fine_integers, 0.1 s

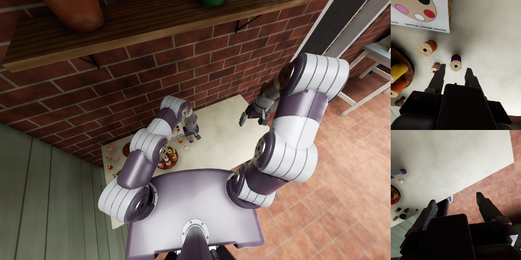R 386 -341 1131, 0 0 -100, 0 -100 0, 94. L 464 -22 881, 0 1 -100, 27 -96 -1, 48. Base. Camera 11 -9 1741, 50 -5 -86, -10 -100 0
38583,-34083,113121,-31410,-1,25,9400,46354,-2219,88103,-31051,-4286,-34,4769,0,0,0

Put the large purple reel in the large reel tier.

38531,-34070,113141,-31421,-1,26,9400,46348,-2289,87908,-31087,-4282,-119,4769,25,3,-1
